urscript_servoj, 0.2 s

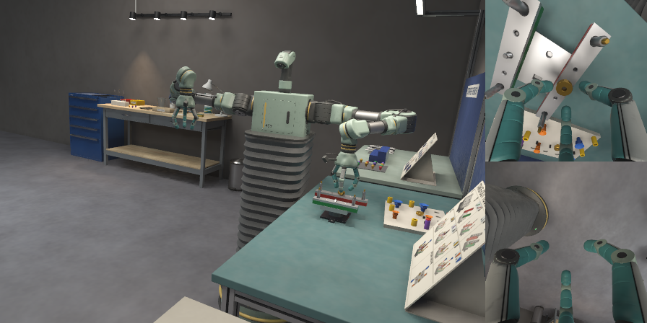R joints 122 88 -95 129 -127 142 -102, 284 -421 270, 0 0 -100, 1 -100 0, 63, tips 0 -39 147, 34 20 147, -34 20 147. L joints 97 77 -105 129 -125 99 -102, 347 367 111, 0 0 -100, -56 -83 0, 48, tips 0 32 147, 28 -16 147, -28 -16 147. Torso joints 408. Base. Camera 1818 453 513, -92 -33 -23, -36 93 7
servoj([2.1261, 1.5396, -1.6495, 2.2573, -2.2142, 2.4838, -1.7770]) # right
rq_move(143) # right
set_thumb([0.000, -0.039, 0.147]) # right
set_index([0.034, 0.020, 0.147]) # right
set_middle([-0.034, 0.020, 0.147]) # right
servoj([1.6904, 1.3450, -1.8398, 2.2541, -2.1800, 1.7218, -1.7868]) # left
rq_move(169) # left
set_thumb([0.000, 0.032, 0.147]) # left
set_index([0.028, -0.016, 0.147]) # left
set_middle([-0.028, -0.016, 0.147]) # left
set_torso([0.408])
set_base([0.000, 0.000, 0.0000])

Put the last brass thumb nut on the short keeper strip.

servoj([2.1269, 1.5402, -1.6489, 2.2586, -2.2142, 2.4848, -1.7767]) # right
set_thumb([0.000, -0.040, 0.147]) # right
set_middle([-0.034, 0.019, 0.147]) # right
servoj([1.7107, 1.4774, -1.8227, 2.2982, -2.1949, 1.7797, -1.6975]) # left
set_thumb([0.000, 0.031, 0.147]) # left
set_base([0.000, 0.000, -0.0001])
